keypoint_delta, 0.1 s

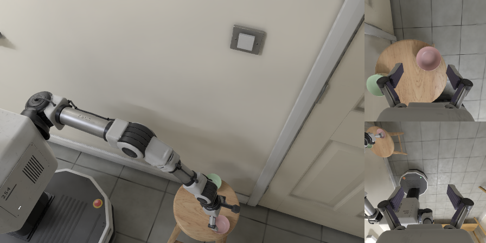R -188 707 40, 0 100 0, -32 0 -95, 96. L 147 1300 392, 31 94 -12, -39 1 -92, 96. Camera 1844, 0 84 55, 100 0 0

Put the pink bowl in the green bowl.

R500500500500500500500500500 L500500492500500498504501496
